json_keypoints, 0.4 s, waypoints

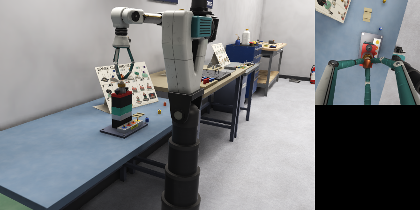R 436 -191 275, 0 0 -100, -94 35 0, 22, tips 0 -18 199, 15 8 199, -15 9 199. Base. Camera -382 926 548, 46 -84 -29, -87 -49 3
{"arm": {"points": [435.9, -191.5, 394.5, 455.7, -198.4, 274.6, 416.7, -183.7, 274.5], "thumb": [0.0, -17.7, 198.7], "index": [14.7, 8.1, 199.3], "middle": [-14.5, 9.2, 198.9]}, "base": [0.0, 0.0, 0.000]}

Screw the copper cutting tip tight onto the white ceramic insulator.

{"arm": {"points": [435.8, -191.9, 390.1, 448.6, -196.2, 270.1, 423.6, -186.8, 270.1], "thumb": [0.0, -5.4, 194.7], "index": [-3.5, -1.6, 192.3], "middle": [2.5, -0.8, 191.9]}, "base": [0.0, 0.1, 0.000]}
